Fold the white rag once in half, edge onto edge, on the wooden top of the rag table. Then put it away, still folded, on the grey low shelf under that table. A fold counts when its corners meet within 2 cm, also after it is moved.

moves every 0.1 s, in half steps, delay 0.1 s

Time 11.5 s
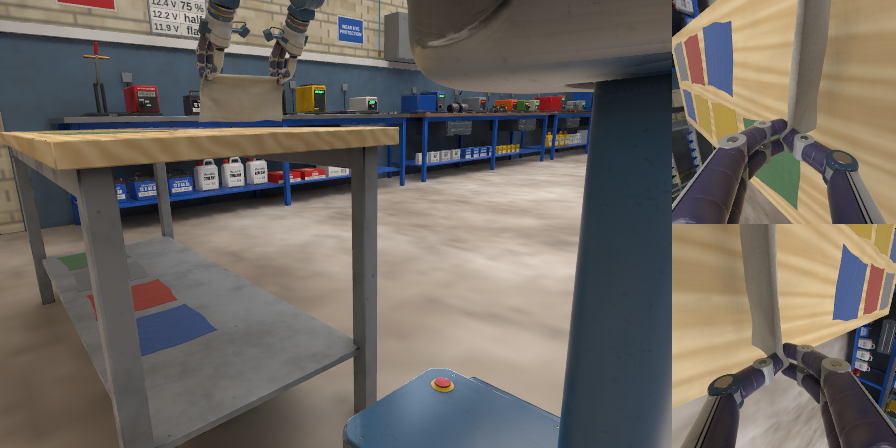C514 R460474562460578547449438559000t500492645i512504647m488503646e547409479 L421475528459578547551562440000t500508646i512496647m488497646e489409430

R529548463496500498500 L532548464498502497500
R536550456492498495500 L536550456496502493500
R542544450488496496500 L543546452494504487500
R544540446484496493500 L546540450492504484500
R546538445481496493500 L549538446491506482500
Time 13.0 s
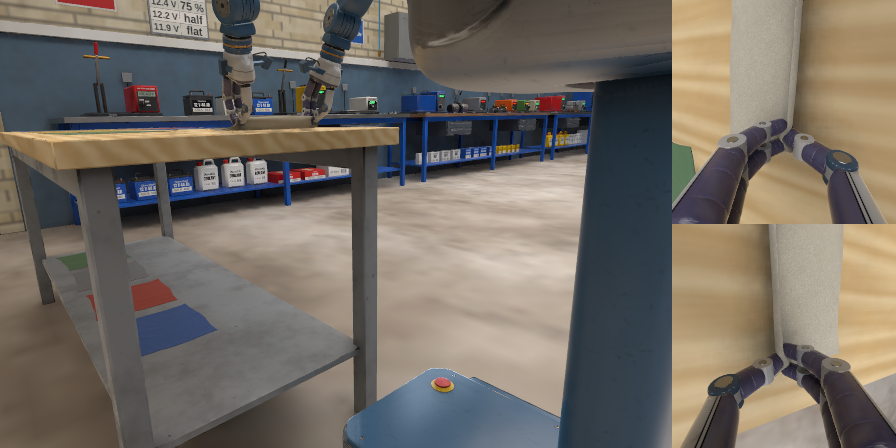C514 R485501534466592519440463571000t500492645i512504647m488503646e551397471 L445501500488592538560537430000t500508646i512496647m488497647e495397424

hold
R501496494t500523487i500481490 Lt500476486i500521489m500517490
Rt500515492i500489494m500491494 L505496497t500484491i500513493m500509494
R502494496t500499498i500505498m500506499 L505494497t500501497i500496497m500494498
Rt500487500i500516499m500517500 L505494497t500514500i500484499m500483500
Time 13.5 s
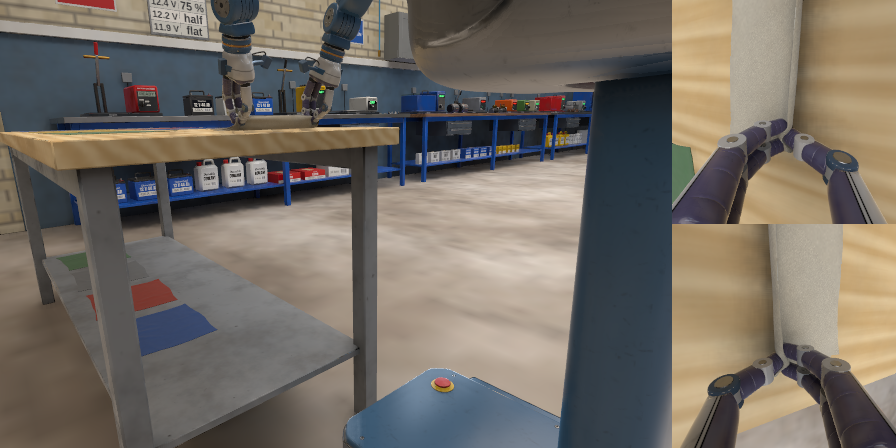C514 R484500534466592519440463571000t500492644i512505646m488505646e551397471 L445500500488592538561537429000t500507645i512495647m488495646e495397424

R503492493t500484501i500518500m500518501 L505494497t500516501i500482500m500482501
R503494493t500485502i500516501m500516501 L505494497t500515501i500484501m500484501
R501494494t500494501i500507501m500507501 L505494497t500507501i500493501m500493501
R501494494497498499500m500502500 L505494497t500502500m500498500
R506492494496500493500 L506492494492500498500
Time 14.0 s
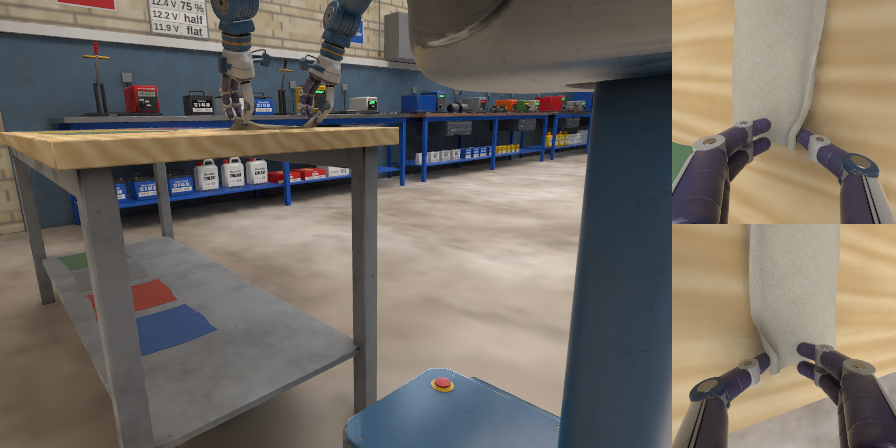C514 R484499534466592519440464571028t500477646i512522646m488522647e552397471 L445499500488592538560537429029t500524646i512478647m488478647e495397423

R511490495490500485500 L505488490482500495500t500499500m500501500
R514484496486500478500 L503484486475498490500
R517482494485502472500 L501482483469498489500
R517482494485502472500 L502482480468498490500
R517482494485502472500 L504482481469498491500
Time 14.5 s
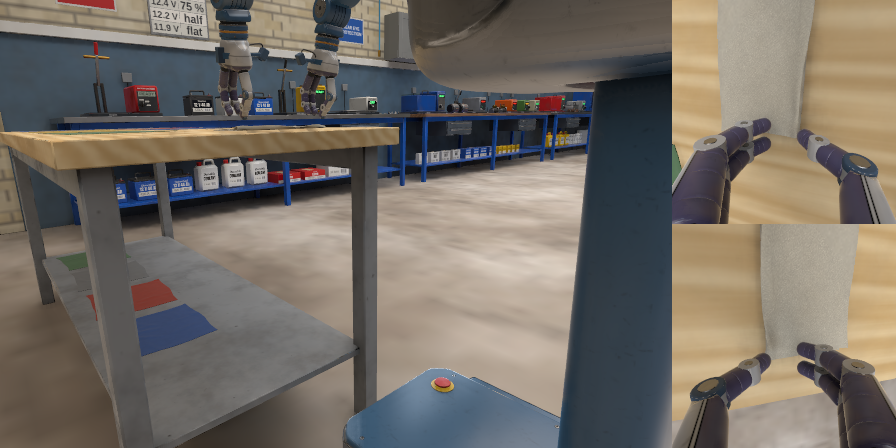C514 R488496534486599508435485575028t500477646i512522647m488522647e551400475 L445496497495599516564515424027t500523645i512478647m488478647e493400425

R517484494487502475500 L505484482473498491500
R515488493488502481500 L505488485479498492500
R508492495494500490500 L504492491488500496500
hold
R503496493500500500500 L505498497
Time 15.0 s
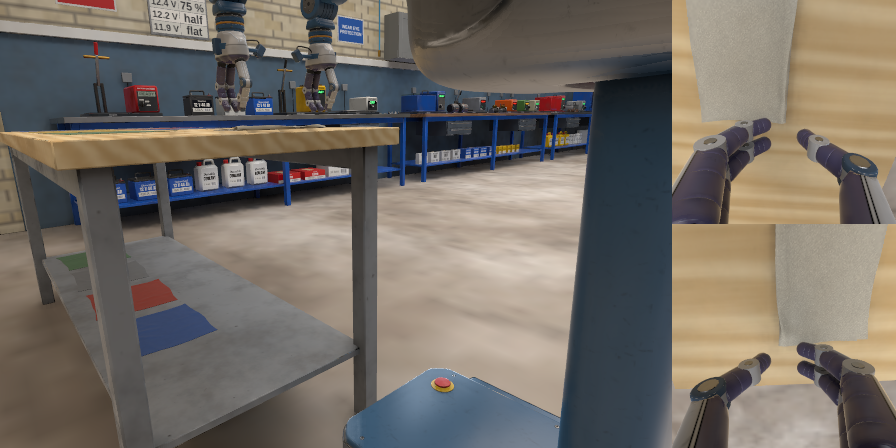C514 R491494533500600500435500576028t500477646i512522647m488522647e549405478 L445494494500600500565500424027t500523645i512478647m488478647e490405428

hold
R501500494 L505500497
R491514494 L506514506500502500500
R482530490500502500500 L508528516
R478538488 L508538521501504502500
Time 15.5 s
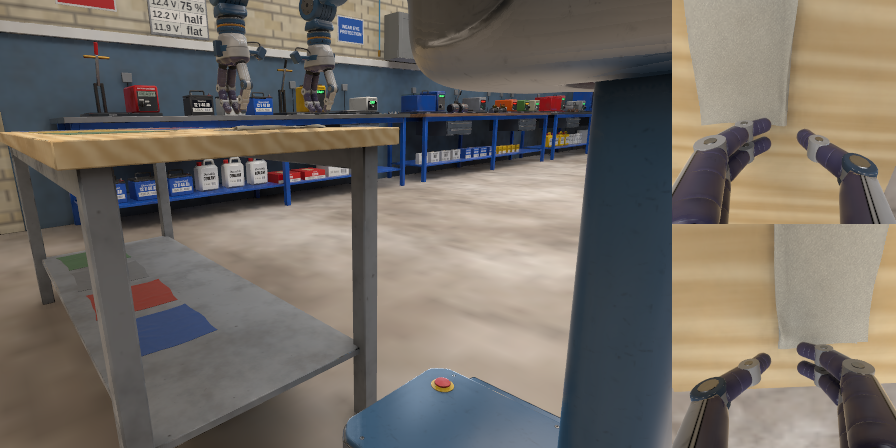C514 R489497533500600500436500577028t500477646i512522647m488522647e547407479 L445497496500600499564500424027t500523645i512478647m488478647e489408429

R481538488501504502500 L507538519503504501500
R489532490 L507530512
R497524492 L506522501
R501514494 L505514497
R505510492 L505508497
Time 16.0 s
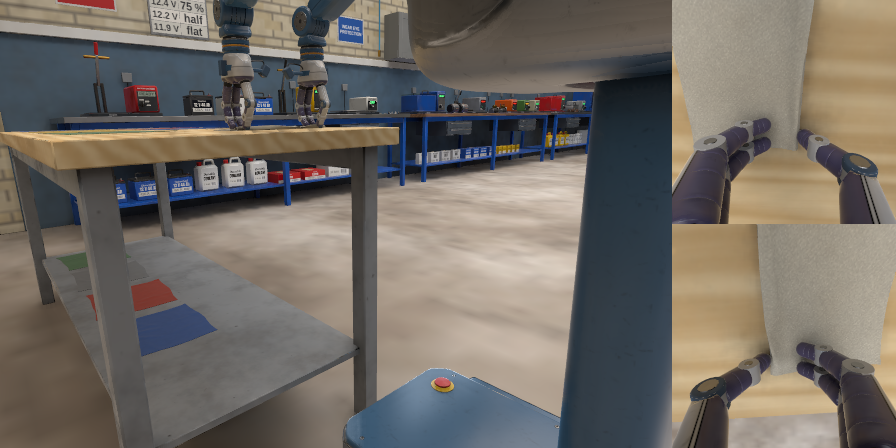C514 R485504532500600501437499578027t500477646i512521646m488521646e544412479 L446504499500600501563501423027t500523645i512478647m488479646e488413432

R503506493
R503506493
Rm500500501
Rt500505500i500496501m500497501 L504504495t500495500i500505500m500504501
R503504493
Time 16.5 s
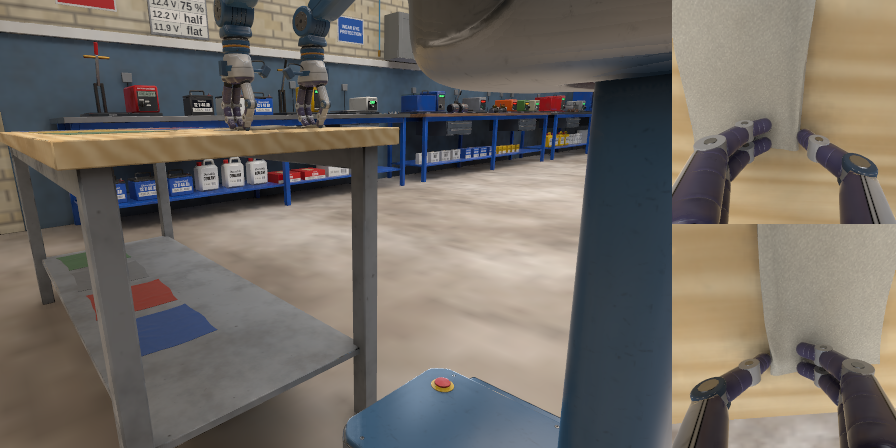C514 R485504532499600501437499578026t500478646i512521646m488521646e544412479 L445504499499600501563501423026t500522646i512479647m488479646e488413432

Rt500505500m500496501 Lt500495500
Rt500505500i500495500m500496500 Lt500495500i500505500m500504500
Rt500505500i500494500m500495500 Lt500495500i500505500m500504500
Rt500505500m500495500 Lt500495500i500505500m500504500
R506504494t500505500i500495500 Lt500495500i500505500m500504501
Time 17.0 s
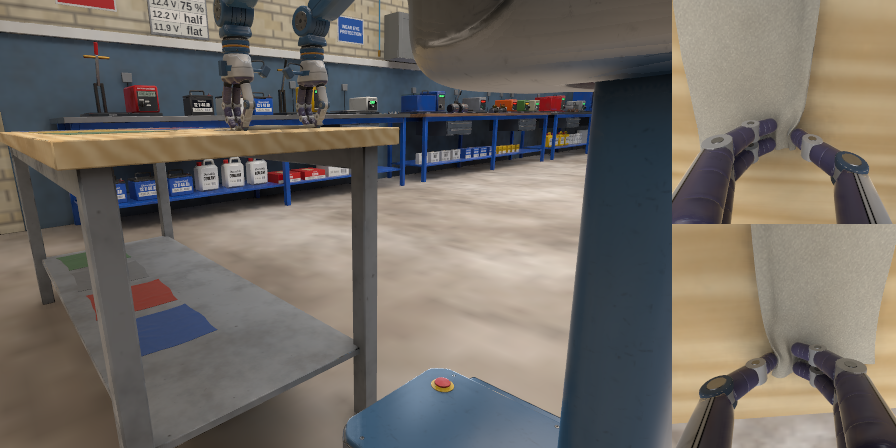C514 R485504532499600501437499578012t500486646i512514647m488515646e544412479 L445504499499600501563501423012t500514646i512486646m488485646e488413432

R506504494500498500500t500505500i500495500m500496500 Lt500495500i500505500m500504501
Rt500505500i500495500m500496501 L506504494500502500500t500495500i500505500m500504501
Rt500505500i500495500m500496501 Lt500494500i500505500m500504500
Rt500506499i500495500m500496500 Lt500494500i500505500m500505500
Rt500506500i500494500m500495500 L505504497499500498500t500494499i500506500m500505500
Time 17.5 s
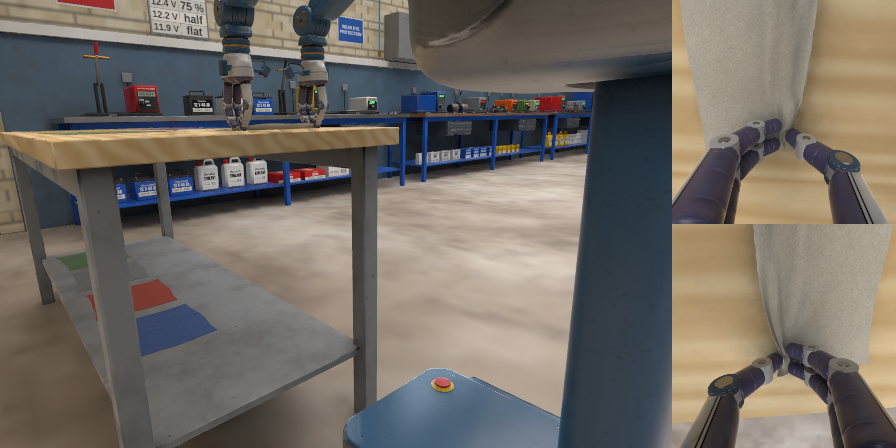C514 R485503532499600502437498578001t500491646i512509647m488510647e544411479 L445504499499600501563502422003t500509647i512490647m488489647e488412432

Rt500506500i500494500m500494500 Lt500498499i500507499m500505500
Rt500501499i500498499 Li500502499m500506500
Rm500493499 Lm500507499
Rt500505498i500496499m500497499 L506506494t500496498i500503498m500502499
Rt500515494i500490496m500492496 Lt500487494i500510496m500508496
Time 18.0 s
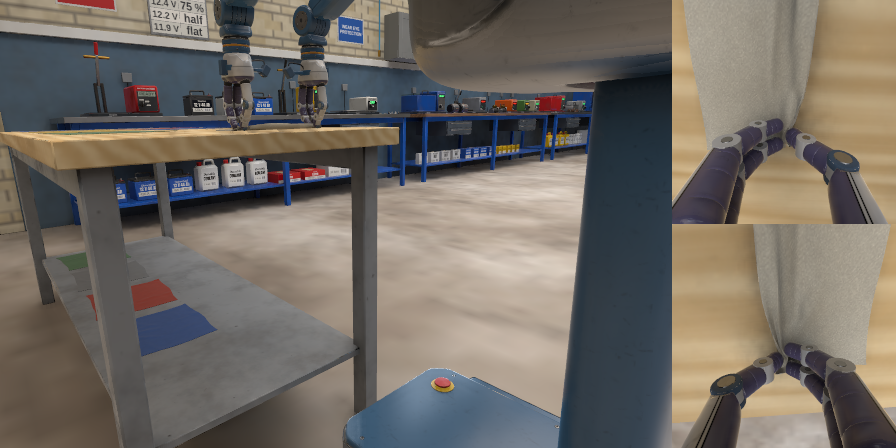C514 R485503532499600502437498578000t500491647i512508647m488507647e544411479 L445504499499600501563502422001t500510647i512491647m488493647e488413432

Rt500523489i500483493m500486493 Lt500479489i500517493m500514493
Rt500529483i500478489m500480490 Lt500474485i500521490m500519490
Rt500527484m500480490
hold
hold
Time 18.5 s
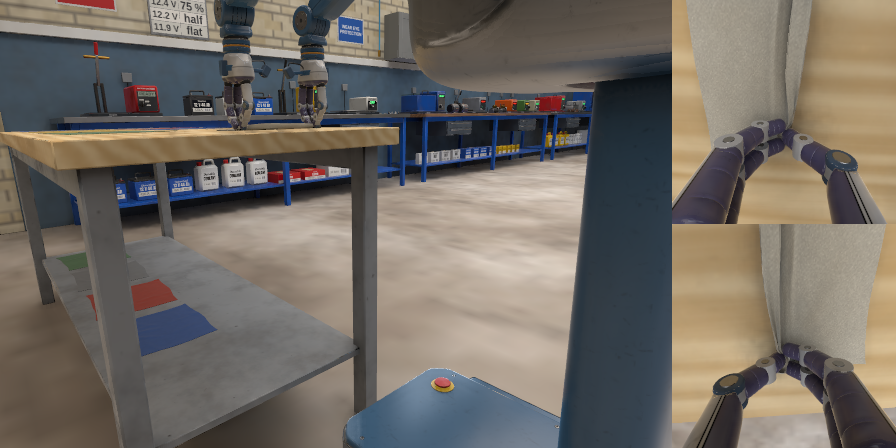C514 R485503532499600502437498578000t500494646i512506647m488507647e544411479 L446504499499600501563502422000t500506645i512494646m488494646e488412432

R504492495497500499500 L504492495
R505474492496500500500 L507474493501500497500
R506450491497498502500i500480490 L508450490502498496500
R510430489496496505500 L511428488502498496500
R514416484496496505500 L517416482503498493500
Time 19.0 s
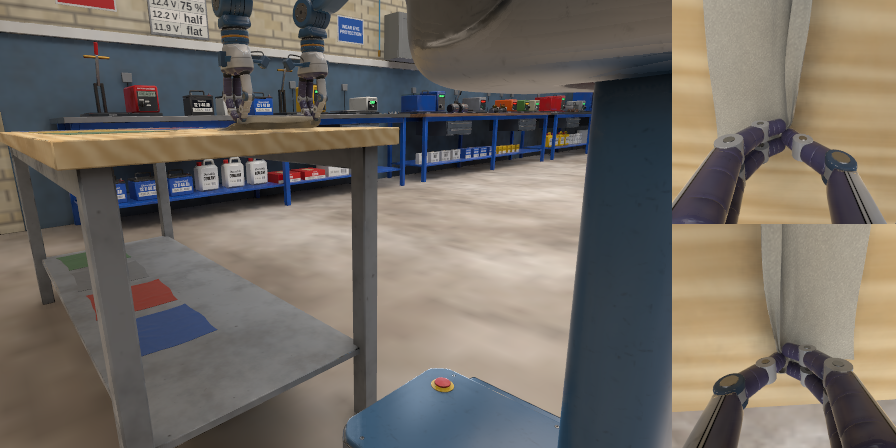C514 R486495531498600499436499577000t500494646i512506647m488507647e547407477 L446495498501600502564501423000t500506645i512494646m488495646e490407430

R516414480493496504500 L519412478503498493500
R522422472492498505500 L526420470505498492500
R532432461492500510500 L534432460508500490500
R538444455490500511500 L538444455510500489500
R540456454492500510500 L538456455508500490500
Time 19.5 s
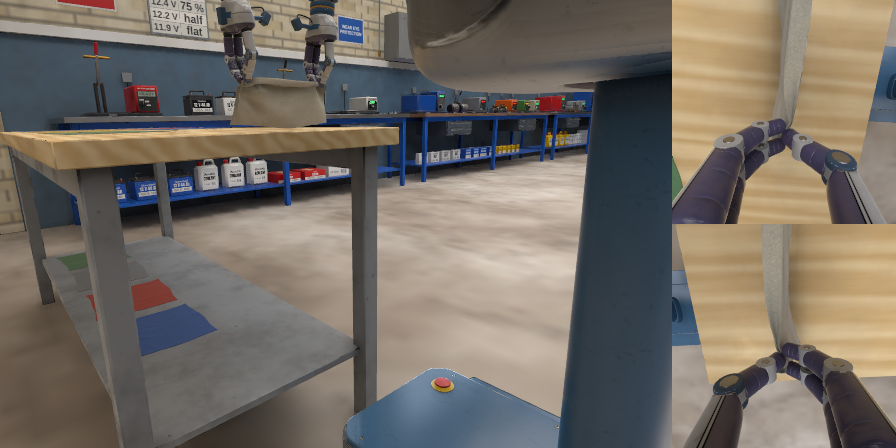C514 R492476524491599492435500576000t500494646i512506647m488507647e555393470 L453476491508599508565501424000t500506645i512494646m488495646e496393420

R528474469494500506500 L528474469505500492500
R512490485 L514490484
hold
hold
hold
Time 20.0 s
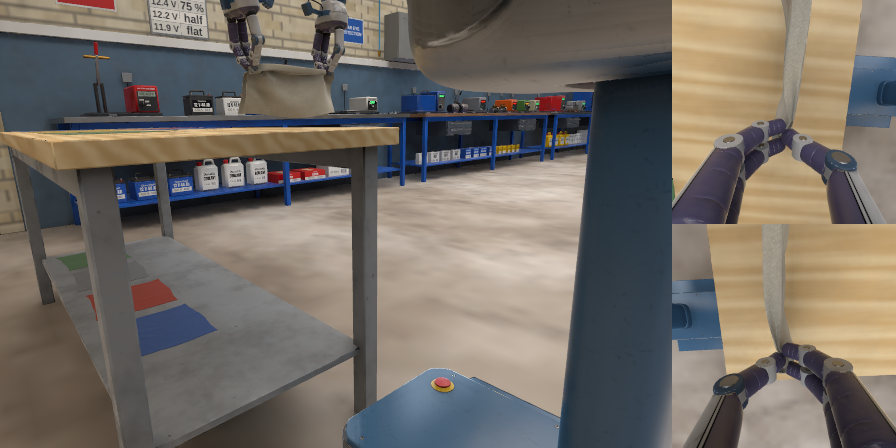C514 R495473520488599490435500576000t500494646i512506647m488507647e559389467 L456473487512599510565500424000t500506645i512494646m488495646e499389416

hold
R504498495
R503498493 L505498497
hold
hold
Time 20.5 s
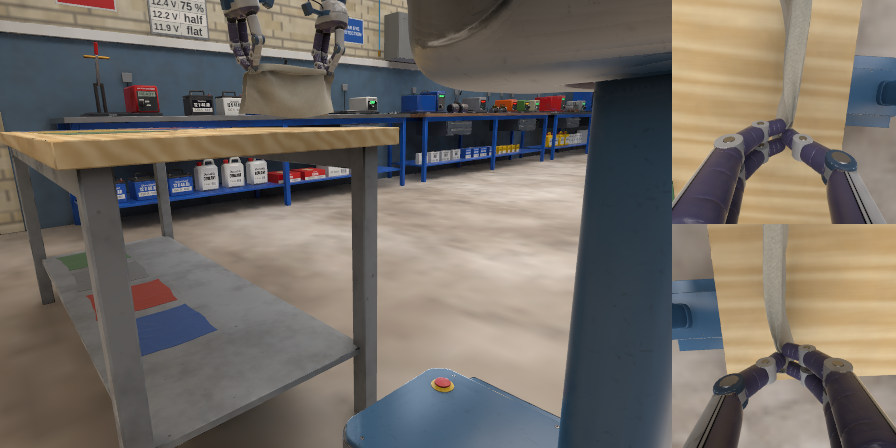C514 R495473520488599490435500576000t500494646i512506647m488507647e559389466 L456473487512599510565500424000t500506645i512494646m488495646e499389416

hold
hold
hold
hold
hold
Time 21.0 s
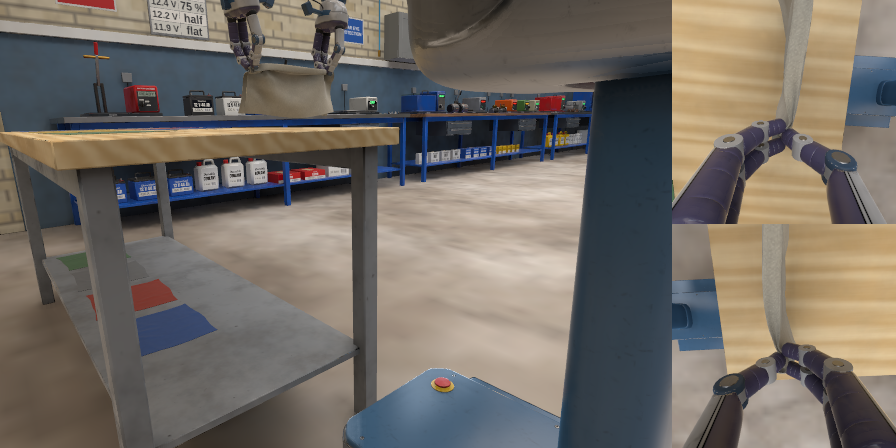C514 R495473520488599490435500576000t500494646i512506647m488507647e559389466 L456473487512599510565500424000t500506645i512494646m488495646e499389416

hold
R522496475496500505500 L522496475504500495500
R541494453492498510500 L540494451506500491500
R558494431490498514500 L557492429508500490500
R568498420489500516500 L566498416509500487500
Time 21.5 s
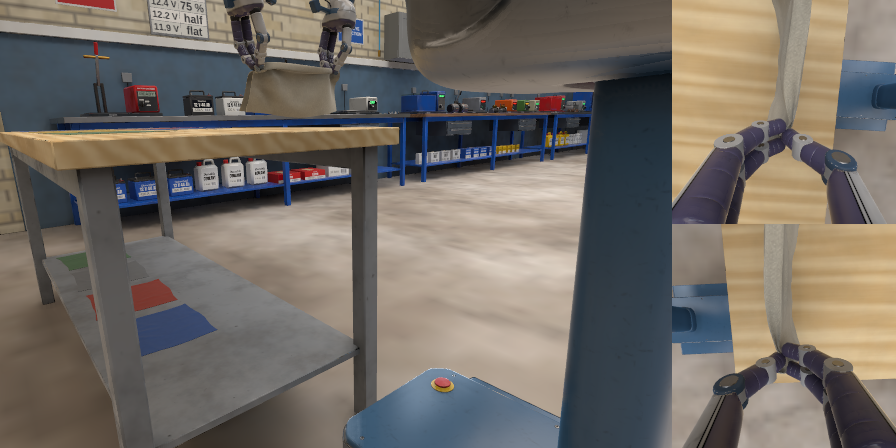C514 R502472512483597485435500576000t500494646i512506647m488507647e565383460 L463472479516598514565500424000t500506645i512494646m488495646e504382409

R570510416487500517500 L568512413509500485500
R570524416486498516500 L566526414510500486500
R564546422488498515500 L560546420511500488500
R557562429491498515500 L556562427510502489500
R551574435492498514500 L550574433509500492500
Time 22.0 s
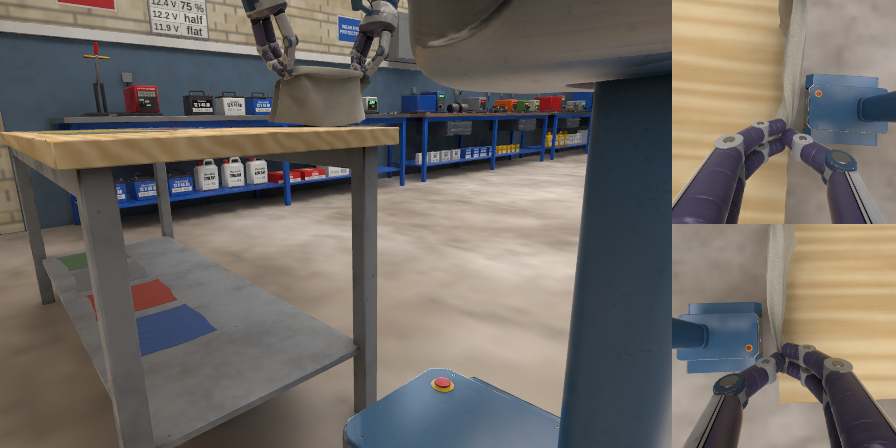C514 R519482491468592476435497576000t500494646i512506647m488507647e576375451 L479482457527593524565500424000t500506645i512494646m488495646e511375396

R544580439494498513500 L546580438510500494500
R541582441495496515500 L541582441510500496500
R535578447497496514500 L535578447510500496500
R526574455499498513500 L529574456511500498500
R519570462499498513500 L522570463509500499500
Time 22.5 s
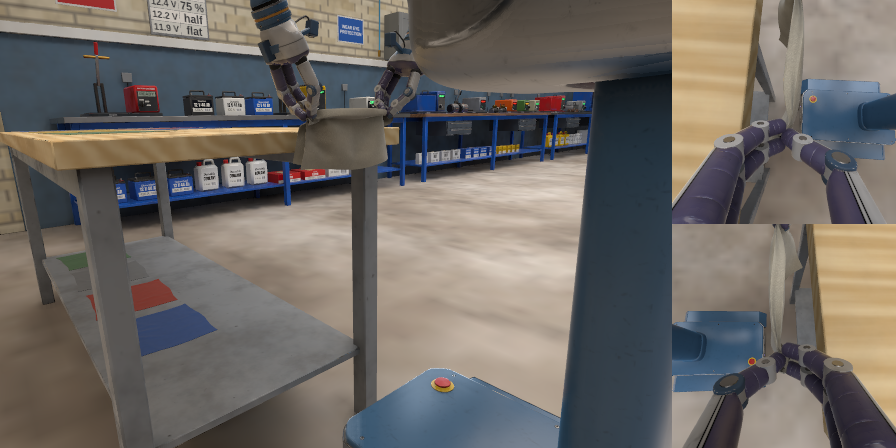C514 R529503477457586472434492575000t500494646i512506647m488507647e572379460 L489503443531589533566505425000t500506645i512494646m488495646e498377395

R511564469500498512500 L512564471507500500500
R508562476502498511500 L508562476507502500500
R505556478501500509500 L506558480507502500500
R500552481501500509500 L503556482507500500500
R498552485504500510500 L499554484507500503500
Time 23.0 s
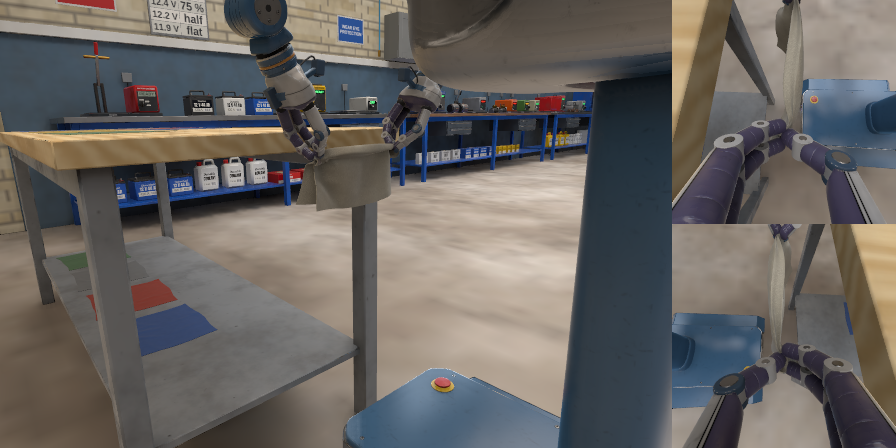C514 R530519472450582471435486574000t500494646i512506647m488507647e562390474 L491519438532587538566508425000t500506645i512494646m488495646e474388394

R496552486504500510500 L496554486507502503500
R494552487504500510500 L492556484508502505500
R490554488505500511500 L489556483509500504500
R482564486507500515500 L482564483513500506500
R476574484511500517500 L473574484517502508500
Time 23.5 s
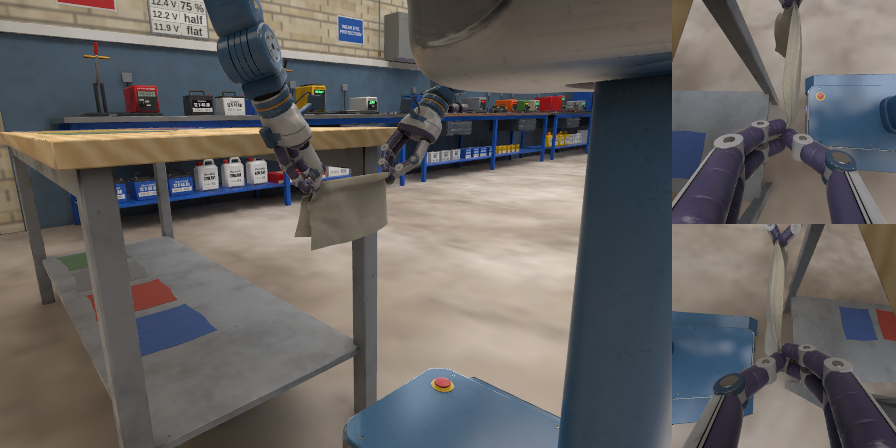C514 R527534470442577475436476573000t500494646i512506647m488507647e549408482 L488533436531584544565516425000t500506645i512494646m488495646e455406391

R464586485516500521500 L462584481519502512500
R456594483518500524500 L453594482522500517500
R449598482520500528500 L445598485524498520500
R447592486520502528500 L445592487523500521500
R442592487523502528500 L439590489524500523500
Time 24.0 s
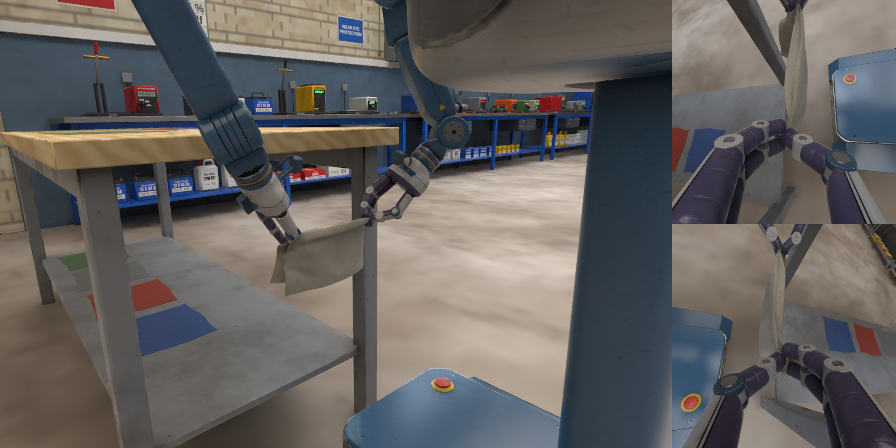C514 R515558467426566486444452568000t500494646i512506647m488507647e535443482 L474558433520577560561539431000t500506645i512494646m488495646e441436387

R439588486525500529500 L434586489527498523500
R436582488524500527500 L434582489527498523500
R434576492523502526500 L434576492528496525500
R433568495523502526500 L433568495527496528500
R433558499522500524500 L433556499525494529500
